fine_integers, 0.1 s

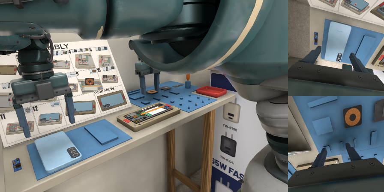R 484 -73 47, -1 0 -100, 0 -100 0, 61. L 362 341 74, 0 0 -100, 1 -100 0, 92. Base. Camera -116 395 271, 77 -56 -31, -60 -80 -6
48419,-7321,4657,31413,35,-86,6097,36169,34077,7399,-31377,-105,-23,9154,0,0,0

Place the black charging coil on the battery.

50917,-9524,4557,31411,-103,-86,6097,36172,34074,7394,-31376,-103,-22,9154,-1,0,0
